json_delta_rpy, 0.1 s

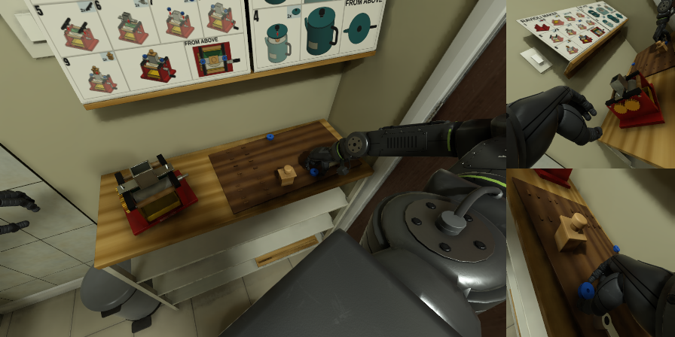R 360 -507 27, 0 -1 -100, 97 22 0, 20, tips 13 17 104, 12 62 105, 5 37 63, -8 34 56, -18 33 51. L 568 183 199, 23 -39 -89, -45 77 -45, 20, tips 12 -23 104, 18 -56 105, 3 -55 105, -10 -56 102, -23 -58 92. Base. Head -38 50. Camera 114 -48 606, 51 -40 -76, -62 -79 0

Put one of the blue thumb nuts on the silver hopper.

{"right": {"grip": 0.17, "thumb": {"thumb_x": 0.1, "thumb_y": 2.4, "thumb_z": 0.0}, "index": {"index_x": 0.1, "index_y": -1.8, "index_z": 0.0}}}
